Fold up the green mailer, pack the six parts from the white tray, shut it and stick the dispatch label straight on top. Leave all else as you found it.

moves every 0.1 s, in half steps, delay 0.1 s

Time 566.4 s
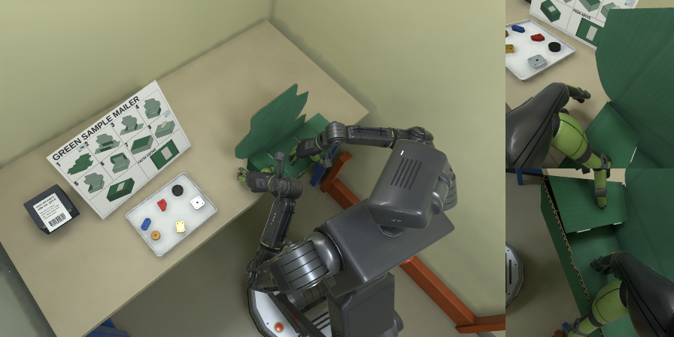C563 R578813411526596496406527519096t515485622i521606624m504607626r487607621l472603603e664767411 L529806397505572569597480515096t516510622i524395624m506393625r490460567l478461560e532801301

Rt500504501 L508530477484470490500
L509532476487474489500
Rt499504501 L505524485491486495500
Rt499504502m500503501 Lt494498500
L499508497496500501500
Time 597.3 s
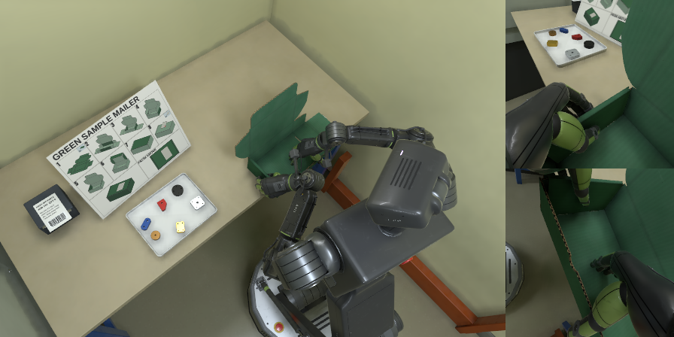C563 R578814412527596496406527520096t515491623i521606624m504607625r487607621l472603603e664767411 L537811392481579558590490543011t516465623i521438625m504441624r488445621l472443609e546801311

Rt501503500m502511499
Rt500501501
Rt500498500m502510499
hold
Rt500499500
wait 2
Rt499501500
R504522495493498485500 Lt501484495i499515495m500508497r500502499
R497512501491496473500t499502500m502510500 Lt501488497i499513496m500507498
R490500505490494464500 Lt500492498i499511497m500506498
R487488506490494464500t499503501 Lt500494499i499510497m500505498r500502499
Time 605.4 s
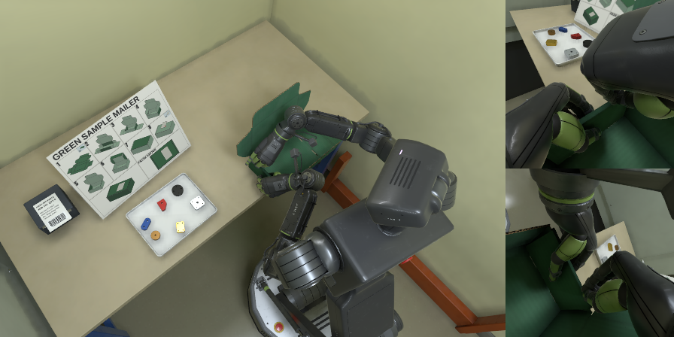C563 R531797402468594515456499410000t514545623i519552626m505549625r488551622l472588610e627766413 L537811393481579558590490543010t516468624i521442625m504444625r488447620l472445609e546801311

hold
hold
hold
R502510501
R500502500
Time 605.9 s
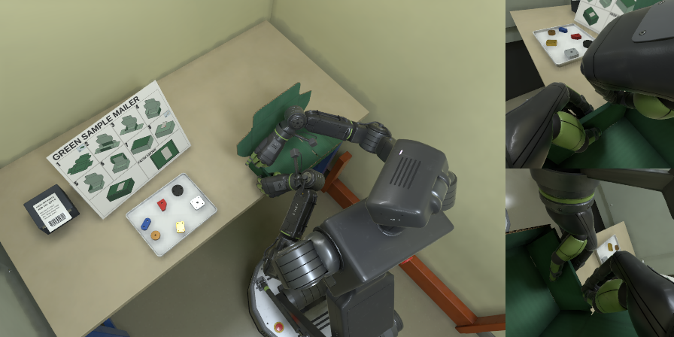C563 R531797402468594515456499410000t514545623i519552626m505549625r488551622l472588610e627766413 L537811393481579558590490543010t516468624i521442625m504445625r488447620l472446609e546801311

hold
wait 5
Lt501473489m501507496r500501500
hold
hold
hold
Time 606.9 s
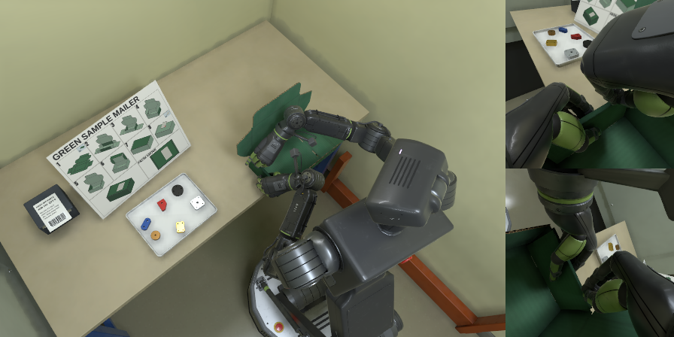C563 R531797402469594515456500410000t514545623i519552626m505549625r488551622l472588610e626766413 L537811393481579558590490543010t516468624i521442625m504444624r488447620l472446609e546801311

R506512502
R509522505
R512534507
R514542509e513508498
R514544509
hold
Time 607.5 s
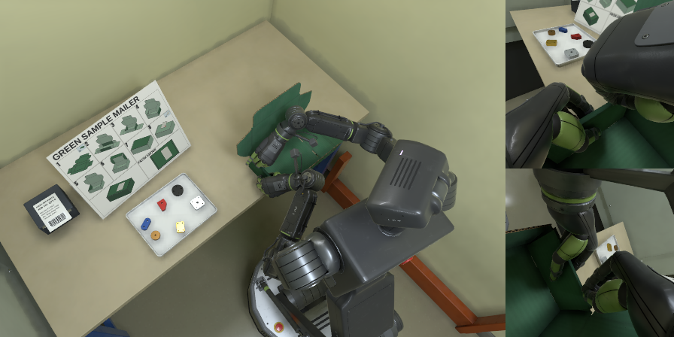C563 R531797402467593514456498410000t514545623i519552626m505549625r488551622l472588610e628766413 L537811393481579558590490543010t516468624i521442625m505444624r488447620l472446609e546801311

hold
Lt500486495i500508497m500504498
Lt501500500i500500501m500500501
Lt500502500i500498500m500498500r500498500l500498500
Lt500503500i500496500m500496500r500495500l500495500
Lt499506500i500491499m500490500r500488501l500490500
Lt498505500r500488501l499488500
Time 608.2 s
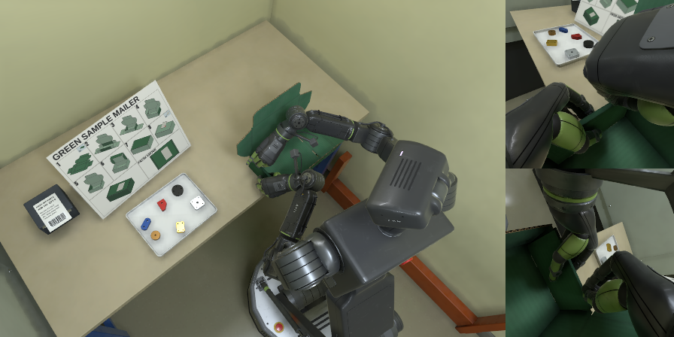C563 R532797402466593514456498410000t514545623i518552626m505549625r488551622l472588610e628766413 L537811393481579558590490543015t517471624i521440626m504443625r488445620l472444609e546801311

Lt499502500i500496500m500493501r500491501l500492500
Lt499499500i500499500l501494500
Lr500498500l501497500
hold
hold
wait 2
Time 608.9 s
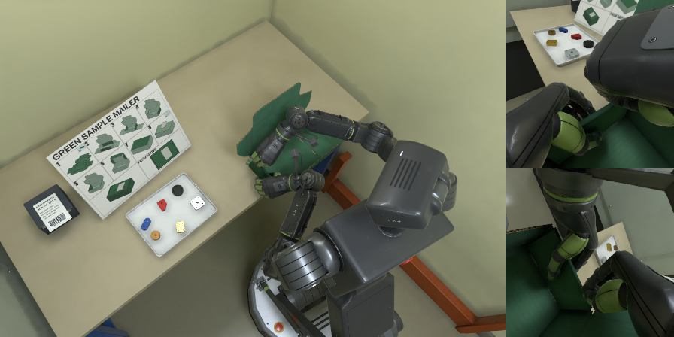C563 R532797402466593514456498410000t514545623i518552626m505549625r488551622l472588610e628766413 L537811393481579558590490543027t515474624i521433625m504433626r488432621l472430609e546801311

hold
hold
hold
L501500504
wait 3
R507536505 L501506503493506502500
R503530503 L504510501485512505500
R502522501 L506512500483514506500
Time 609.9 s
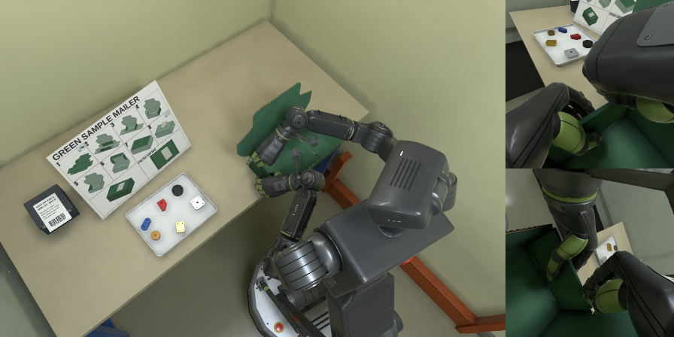C563 R532797402467593514456498410000t514545623i518552626m505549625r488551622l472588610e628766413 L537812393482580557591491541027t515474624i521433625m504433626r488432621l472430609e546801311

R500516500 L506510500485512505500
L503506499
L501502498497502501500
hold
hold
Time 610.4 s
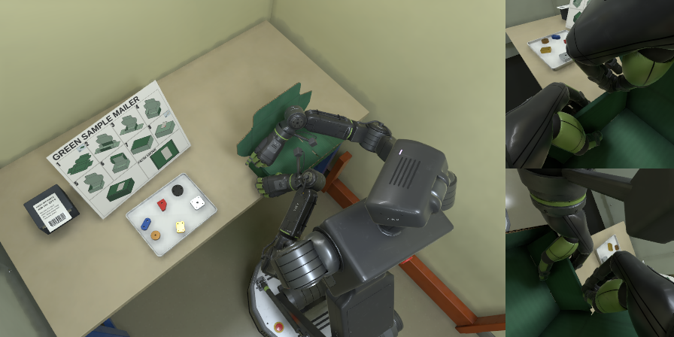C563 R531797402468594515456499410000t514545623i519552626m505549625r488551622l472588610e627765413 L539814393483585550594499534027t515474624i521433625m504433626r488432621l472430609e545801312

L500498500
hold
L501498498
L501496496
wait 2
L500500500
hold
Lt500495500i500504500m500506500r500504500l500505500
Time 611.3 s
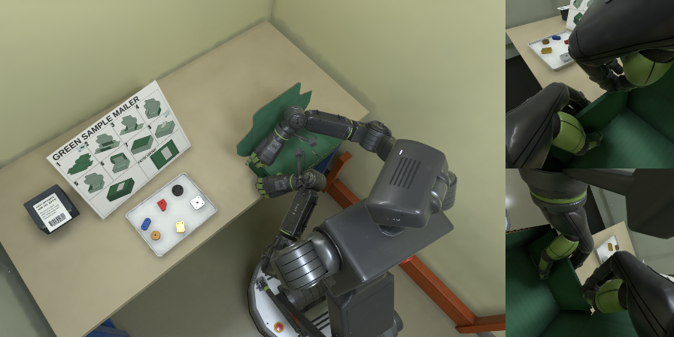C563 R531797402468594515456499410000t514545623i519552626m505549625r488551622l472588610e627765413 L539814392483585550594499534027t515474624i521433625m504433626r488432621l472430609e545801312

hold
Lt500495500i500504500m500506499r500504500l500505500
Lt500496500m500506500r500505500l500505500
Lt500501500i500499500m500505500l500505500
Lt500501500m500505500r500505500l500505500
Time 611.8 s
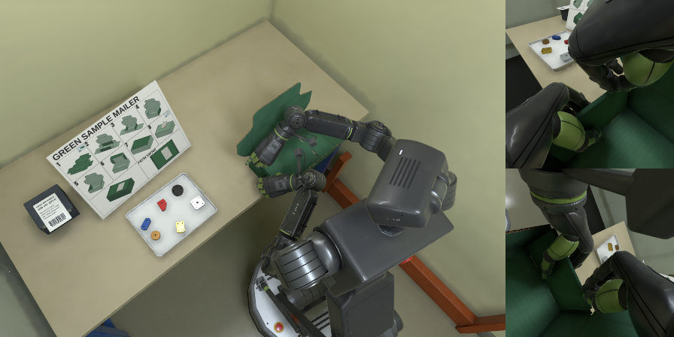C563 R531797402468594515456499410000t514545623i519552626m505549625r488551622l472588610e627765413 L539814392483585550594499534016t515469625i521436625m504441626r488438621l472438609e545801312

Lt500494498i500503499m500501499r500505500l500504500
Lt501483495i500509498m500504498
Lt501482494i500510497m500504497
Lt501481494i499510497m500506497
R502514501 Lt502479493i499512497m500507497
R502508501 Lt502477491i499513496
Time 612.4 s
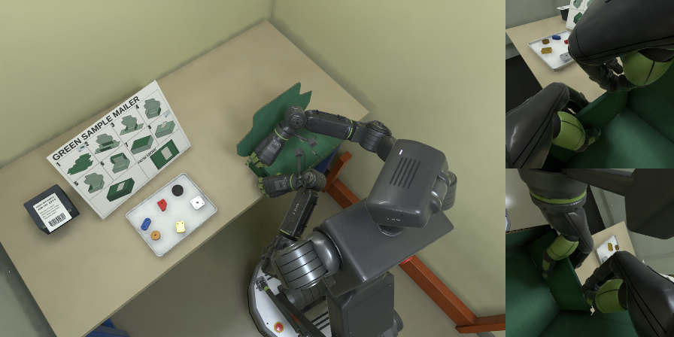C563 R531797402468594515456499410000t514545623i519552626m505549625r488551622l472588610e627765413 L539814392483585550594499534012t516467624i521437625m504442625r488444621l472442609e545801312

R500504500 Lt502475490i500514495m500508496
R501502498 Lt502474490i500515495m501509496r500501500l500501500
R503500499 Li500515495
Lt503474489i499516494m501509496
R501500498 Li499517494m500510496r500502500l501501500
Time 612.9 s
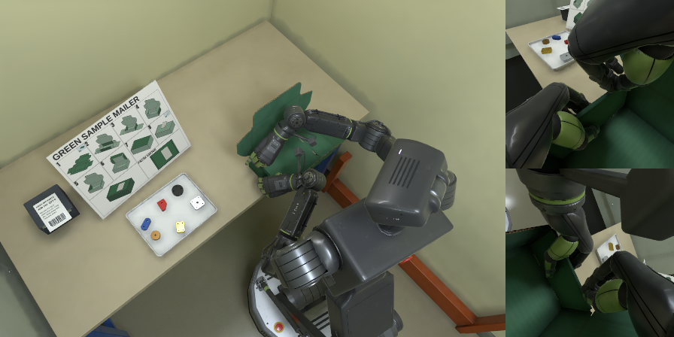C563 R531797402469594515456500410000t514545622i519552626m505549625r488551622l472588610e627765413 L539814392483585550594499534006t515462623i521439625m505443625r488445621l472443609e545801312

hold
hold
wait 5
L501498496
Le491498501
hold
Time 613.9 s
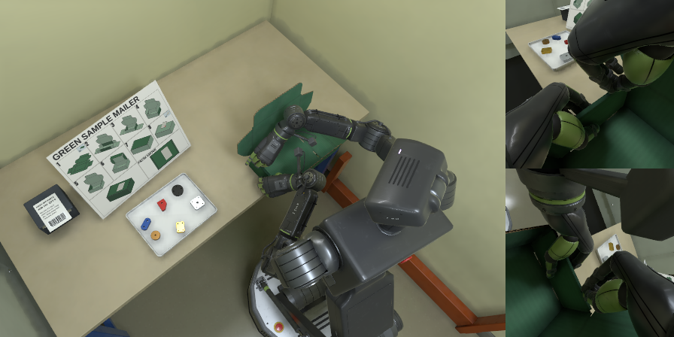C563 R531797402470594515456500410000t514545622i519552626m505549625r488551622l472588610e627765413 L539814392483585550594499534005t515462623i521440625m504444625r488447621l473444609e545801312

hold
R504510501
R508520503t504522489i500481492r500496500
R511528506t503516493i500484494m500494498
R512534507t503518492i500483493m500494497 Lt501477490
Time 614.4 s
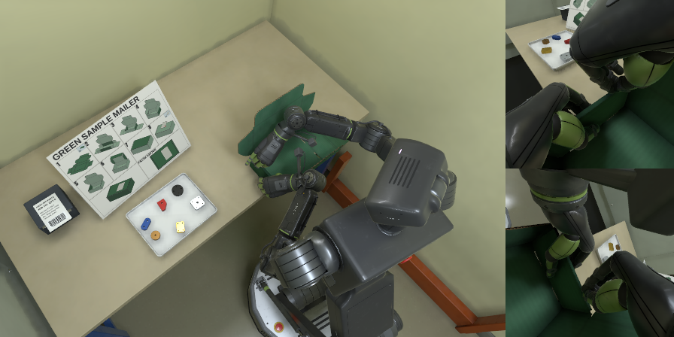C563 R531798402468594515456499410000t514545622i519552626m505549625r488550622l472588610e627766413 L539814392483585550594499534005t516462623i521440625m504445625r488447621l473444609e544801312

R512536507t504519491
Rt504521490i500482492
Rt504522490m500494497
Rt504522489i498482492
Rt504523488m500493496 Lt501482493i499511496m500505498
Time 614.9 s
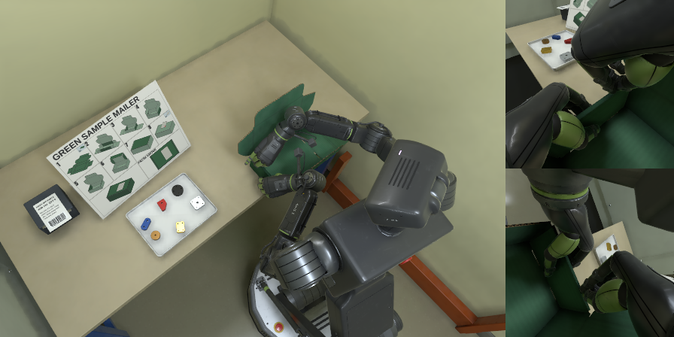C563 R530798402466593514456498410000t514545623i522550626m505548625r488547622l473587610e628766413 L539814392483585550594498534005t515463623i521441625m504445625r488447621l473444609e544801312

Rt504524488i497482492 L500498500t500494498i500504499m500502499
Ri499481491m501493496 Lt500501500i500499500m500499500r500499500l500499500
Lt500503500i500497500m500497500r500496500l500496500
Lt500504500i500495500m500495500r500494500l500494500
Lt500509500i500491500m500489500r500487500l499489500
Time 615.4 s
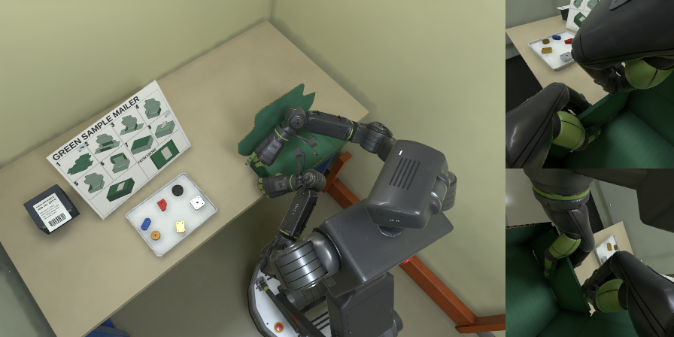C563 R531798402467593514456498410000t513546622i521550626m503548625r488547622l473587610e628766413 L539814392483585550594499534008t516465624i521440625m504444625r488446621l473444609e544801312

Lt499509500i500495500l500490500
Lt500505500
hold
Ll500499500
hold
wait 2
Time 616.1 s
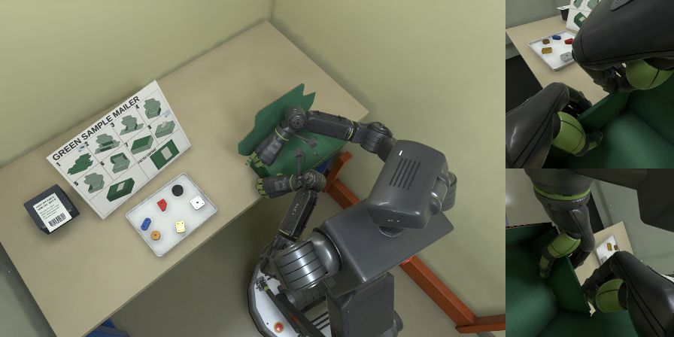C563 R531798402467593514456498410000t513546622i520551626m503548625r488547622l473587610e628766413 L539814392483585550594499534026t515474624i521432625m504433625r488433621l473431609e544801312

hold
hold
hold
L501500504
hold
hold
L501500503
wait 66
R512520507t505523488i499483492 Lt500505500i500495500m500495500r500495500l500495500
R512502507t504513493i499490496m501501499r499507501l500501500 Lt500507500i500493500m500493500r500493500l500493500
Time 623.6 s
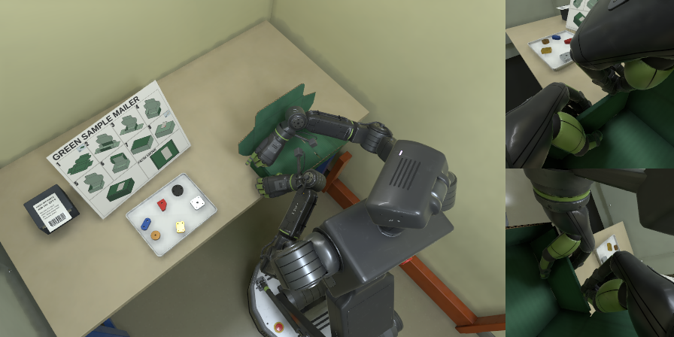C563 R531798402467593514456498410000t513546622i520551626m503548625r488547622l473587610e628766413 L539814392483585550594499534027t515474624i521432625m504433625r488432621l473430609e544801312

R511476506501506496500t502489501i501511501m500518502r497520503 Lr500494500l500494500
R511452504503510499500t502471503i501529500m499528502r497535502l500500499
R532450518502508501500t502466503m499528501r500527500l501499500
R556464540500506500500t500473501i500517499m501515499l500501500 L501494496503500499500
R572476554i500510499m501510499l501499500 L499480502512502491500
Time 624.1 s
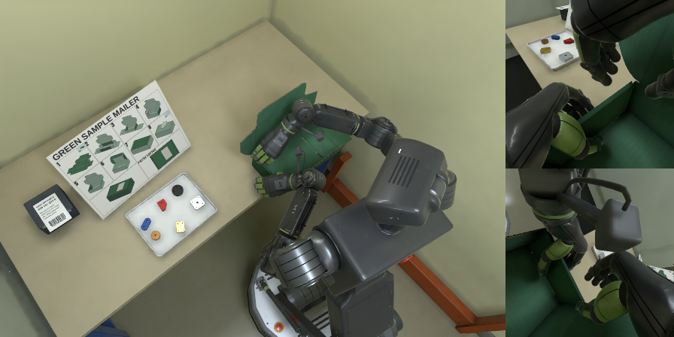C563 R538790407470594517450500413045t515518625i521577626m503577626r486579623l472588609e631763415 L539814393483585550594498534040t515481624i521426625m504426625r488425621l472424609e544801312

R576482560498502499500r501505498l500499500 L497464508521504482500
R573488552495510496500l501499500 L497454508522508480500
R562494540491520495500 L496448505518514485500
R544498525488528491500 L495448502509524499500
R531500514486530491500 L496454501498530510500e460494511
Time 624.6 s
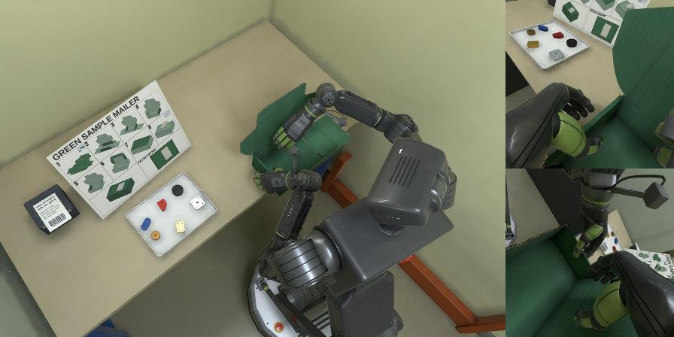C563 R556787421474595515441497420060t515509624i521584625m504584626r487585621l473587609e649760418 L539803395499577564595482524040t515481624i521426625m504426625r488425621l472423609e542801310

R526502510486532491500 L498466499491532514500e456492516
R526502510486532493500 L497476501488534510500
R525502507486532493500 L499486502486534508500
R525502507486532491500 L500490500485534507500
R527502508486532491500e529492498 L498492499484532509500
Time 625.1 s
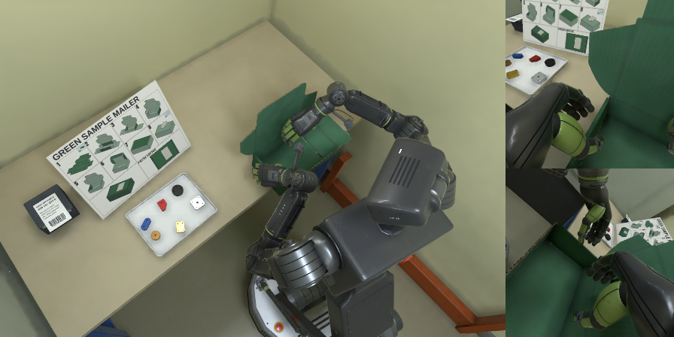C563 R564788424486599508419493442060t515509624i521584625m504584626r487585621l473587609e657760417 L539796396510583554600492494040t515481624i521426625m504426625r488425621l472423609e532799312

R526502510486532493500 L498494499485532507500
R526502510484532492500 L499494502485534507500
R525502507484530492500 L499494502483534506500
R525500507486530493500 L499492502483532506500e467484520
R527502508486532491500 L499492502485532507500
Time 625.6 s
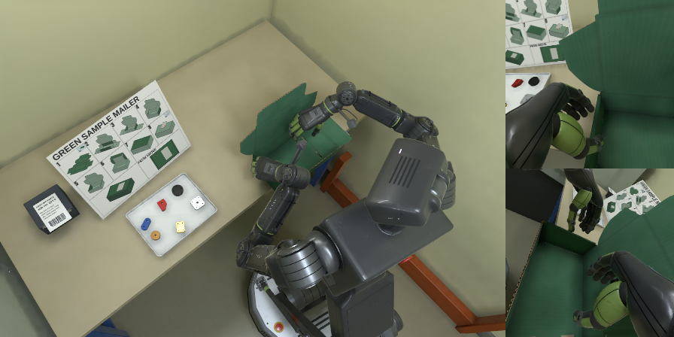C563 R572789427494600496405493470060t515509624i521584625m504584626r487585621l473587609e665759415 L539795396518592536593495464040t515481624i521426625m504426625r488425621l472423609e524796316

R528502510486532491500 L500494500485532507500
R526502510486532493500 L500494500485532507500
R527502508486532493500 L499494502485534507500
R527502508486532491500 L499494502483534506500
R526502510486532491500 L502494501483532506500
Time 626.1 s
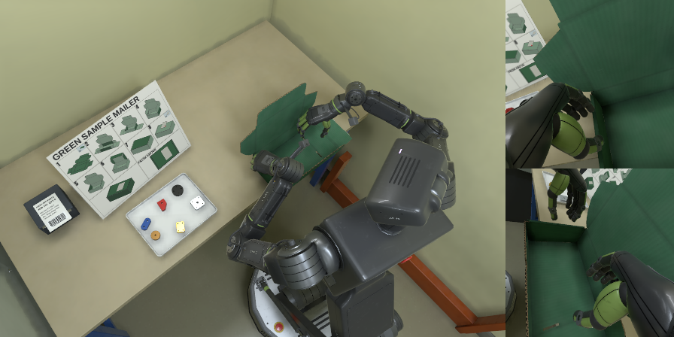C563 R580790430499598483400499501060t515509624i521584625m504584626r487585621l473587609e672758413 L539794396520597515577494437040t515481624i521426625m504426625r488425621l472423609e517792321

R526502510486530493500 L502494501485532507500
R529502508486530493500 L503496503492534505500
R529502508486532491500 L507496505498536506500
R527502508486532491500 L507498505501538504500
R526502510486532493500 L507500505503538503500e473488492
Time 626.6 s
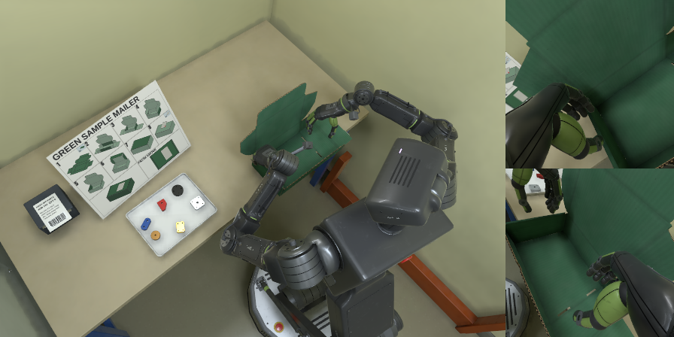C563 R588791433500595469405510530060t515509624i521584625m504584626r487585621l473587609e679756411 L541793397515599500553492416040t515481624i521426625m504426625r488425621l472423609e512788324

R529504515486532493500 L507498505503536503500
R532506522485532495500 L509498503503536503500
R535510538485530499500 L509498505503536503500
R538514559488530504500 L509498505503538503500
R539518574488530509500 L509498505504538501500
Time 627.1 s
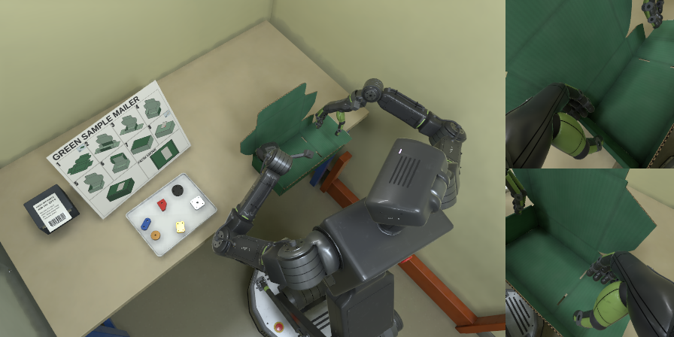C563 R596793440492590457419519555060t515509624i521584625m504584626r487585621l473587609e684754409 L543793399511599497521495402040t515481624i521426625m504426625r488425621l472423609e506785323

R539518580490528511500 L509500505506536502500
R532516569494522511500 L507500505505536504500
R523510549497516509500 L508498503503536503500
R513504524 L508498503503538503500
R502500505500502500500 L509498505503538503500
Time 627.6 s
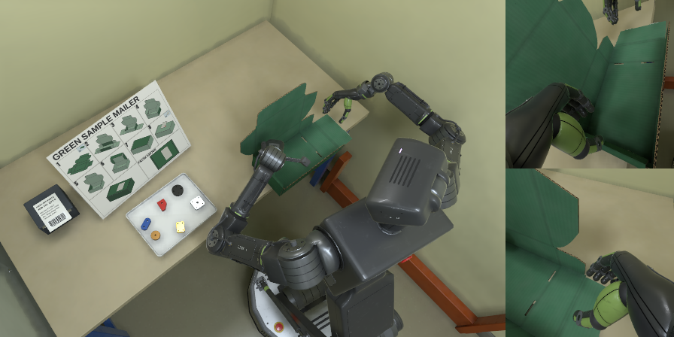C563 R604798458474584453430517569060t515509624i521584625m504584626r487585621l473587609e684755408 L545794401506600497485498401040t515481624i521426625m504426625r488425621l472423609e502782323

L509498503503536503500
L508498503503536503500
L507500505503538503500
L511500506504536501500
L517508511504534501500
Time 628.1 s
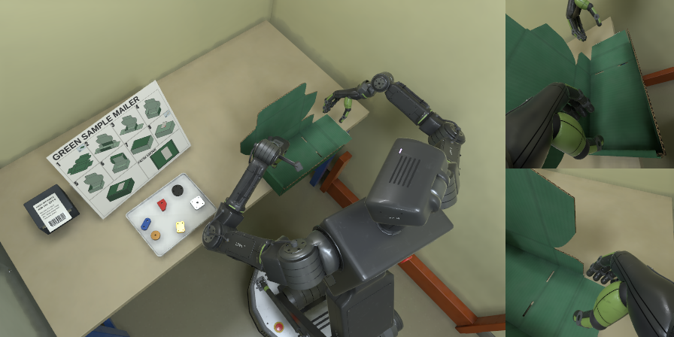C563 R604798459474584453430517569060t515509624i521584625m504584626r487585621l473587609e684755408 L547794403501600498451499413040t515481624i521426625m504426625r488425621l472423609e498778325

L525516518503532503500
L530524522501520503500
L529528521
L517518511
hold
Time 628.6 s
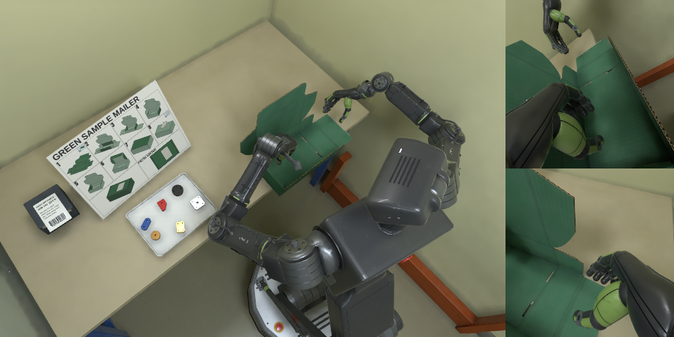C563 R604798459474585453430517569060t515509624i521584625m504584626r487585621l473587609e684755408 L554799408500600499435499424040t515481624i521426625m504426625r488425621l472423609e502778331

R499496496 L499500496
hold
L499498497
hold
L499496497
L498496495
hold
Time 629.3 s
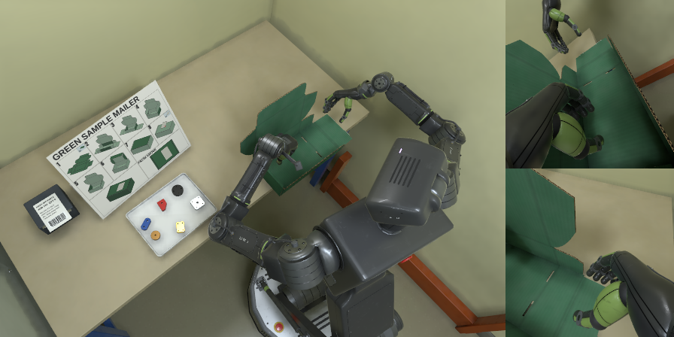C563 R604798459474585453430517569060t515509624i521584625m504584626r487585621l473587609e684755408 L555800408500600499436499423040t515481624i521426625m504426625r488425621l472423609e503778331

hold
hold
Re503488503 L499498497
Re505476508
Re507472509
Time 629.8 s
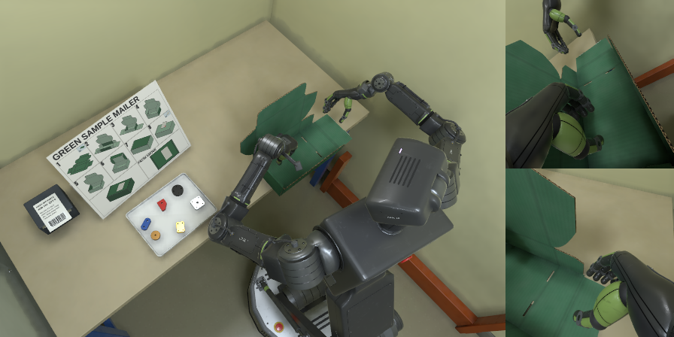C563 R604798459475585453430517569060t515509624i521584625m504584626r487585621l473587609e685754408 L554800408500600500436499423040t515481624i521426625m504426625r488425621l472423609e502778331

Re505472508
Re506472507
Re504472508
Re504474506
hold
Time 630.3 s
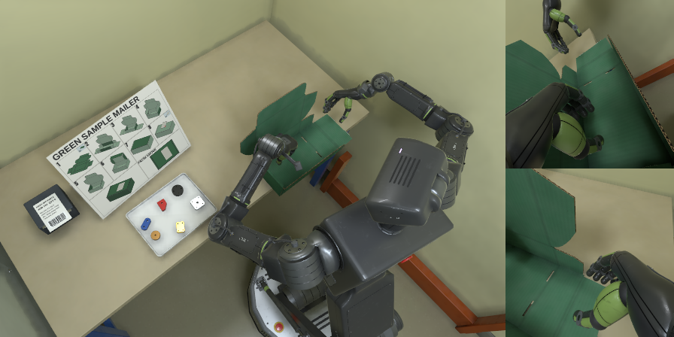C563 R604798459475585453430518569060t515509624i521584625m504584626r487585621l473587609e686746410 L554800408500600499436499423040t515481624i521426625m504426625r488425621l472423609e502778331

hold
hold
R486508508 L503524499t500509500i500491500m500491500r500491500l501493500
R472520519 L506552502
R460528528 L506566502l500495500
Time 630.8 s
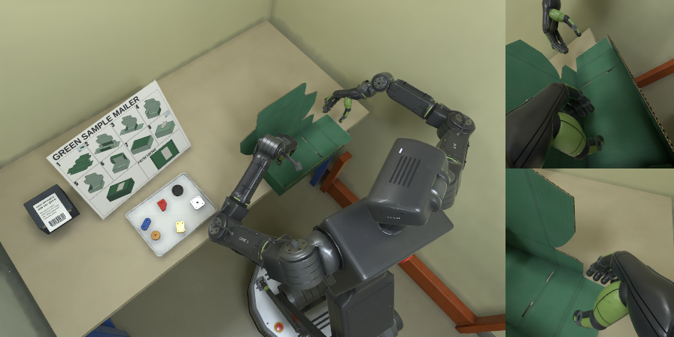C563 R603798459474585453430517570060t515509624i521584625m504584626r487585621l473587609e685745412 L555802408500600499436499423044t515483624i521423625m504424625r488423622l473422609e503779330

R454530528 L504564501l499496500
R453524506 L503554499m500499500r500499500
R457514482e480504508 L498540495
R466506471 L495532492
R476500468 L491526488
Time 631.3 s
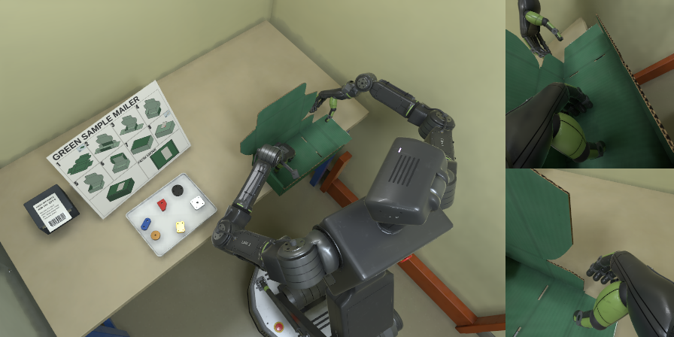C563 R591806463475584453430518569060t515509624i521584625m504584626r487585621l473587609e674750416 L556818409500600499436499423058t515490624i521417625m504417625r488416621l472414609e506783326

R503500463505500504500 L491528488t500500501i500500501
R528498459511500510500 L493528491497500501500
R534498448514500514500 Lm501501501
R524500434515500512500
R505500429515500512500i500497500
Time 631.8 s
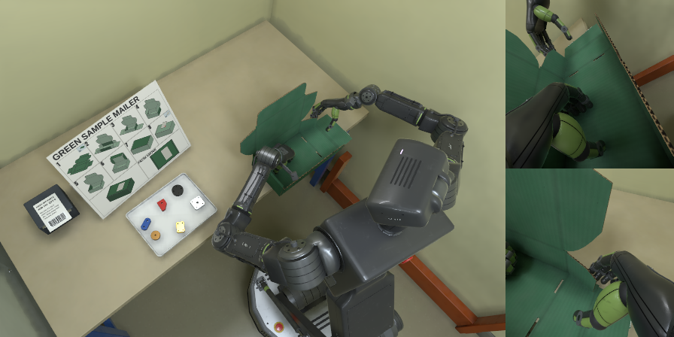C563 R593806452469586459429508570061t515509624i521587625m504584626r487585621l473587609e685749410 L555818409500600501436501424058t515489624i521416625m504416625r488416621l472414609e506783325

R487500429513498511500
R468500437514492509500i500496500
R451502448516488508500 Li500501500
R438504465519490505500 Lt499502500
R432504482520492503500
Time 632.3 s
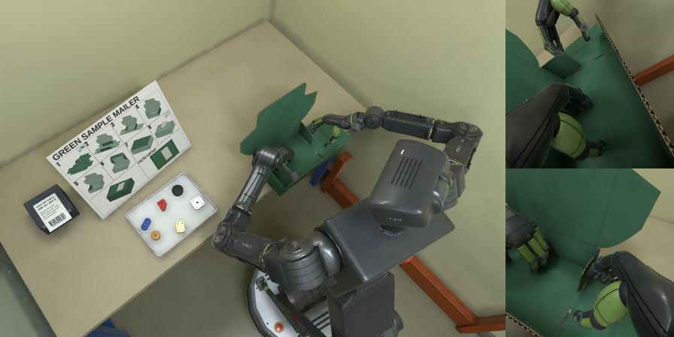C563 R589807436462588471426490567060t515509624i521583625m504584626r487585621l473587609e693748405 L555818409500600501436501424058t515489624i521416626m504416625r488416621l472414609e506783325

R437504498519496501500
R449504507517500500500i500501500 Lt499502501
R468502505i500502500
R492500504
R522496499494500500500m500502500e516476502 Lm500500501
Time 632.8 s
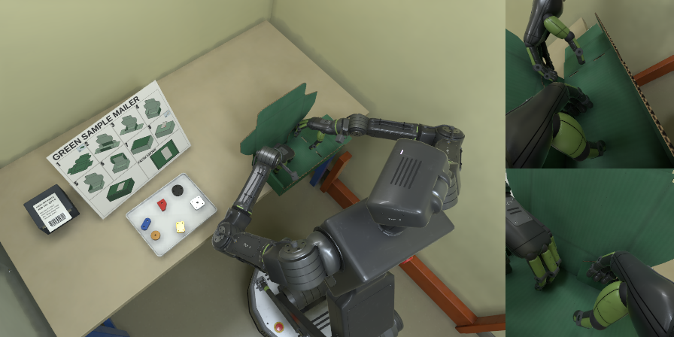C563 R575808434462591483425480563059t515509624i521583625m504583626r487584621l473587609e684757407 L555818409500600501436501423058t516489624i521416625m504416625r488416621l472414609e506783325

R546494497485500499500 Lt498503500
R566492507477504498500m500502500
R573494520474508497500
R567494544477510494500
R552496562480508491500m500499500
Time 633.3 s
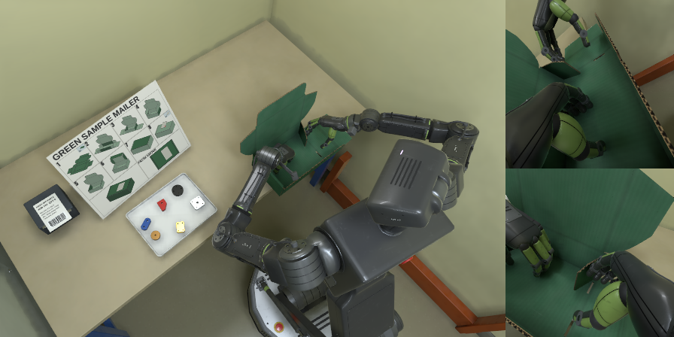C563 R588807436462588471427490567061t515509624i521584625m504585625r487585621l473587609e692747406 L555818409500600501436501423058t515489624i521417625m504417625r488416621l472414609e506784325

R532496558486504491500
R518496545492502493500
R508496524495502496500
R502498507 Lm500499500
Lt498503500
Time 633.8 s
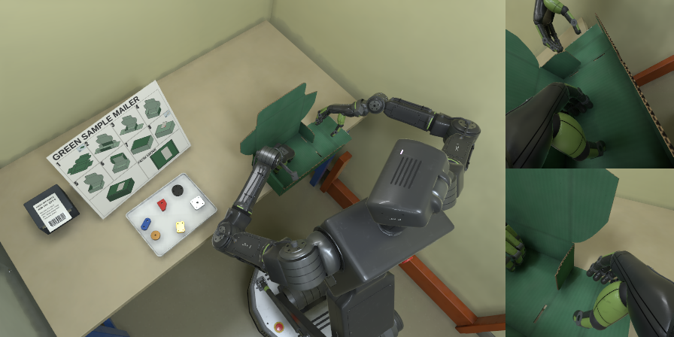C563 R597806449466586462429503571060t515509624i521584625m504584626r487585621l473587609e691746407 L555818409500600501436501423058t515489624i521417625m504417625r488416621l472414609e506784325

Li501501500
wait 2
R498500499
R497500501
hold
Lt498504501
